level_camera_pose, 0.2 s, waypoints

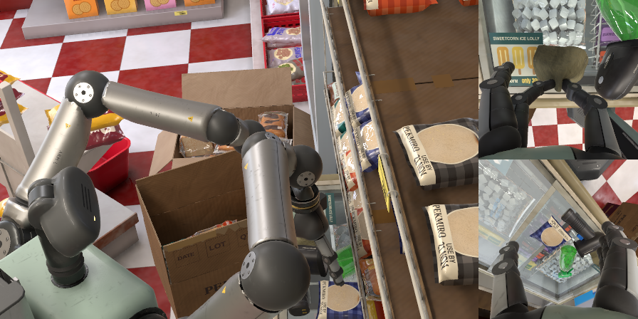R 11 1114 1094, 0 100 0, -72 0 70, 126, tips 0 -75 145, 23 74 147, 0 74 147, -23 74 147. L -13 1220 1346, 33 94 -3, -12 1 -99, 6, tips 0 12 145, 23 -74 147, 0 -11 144, -23 -104 128. Camera 2109, -7 61 79, 99 11 0
R503779524500600500428500570126t500500500i500500500m500500500r500500500 L497805586533594497488501401006t500500500i500500500m500500500r500500500

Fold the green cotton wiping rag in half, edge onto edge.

L498809586535594499494501400000t500497499m500507498
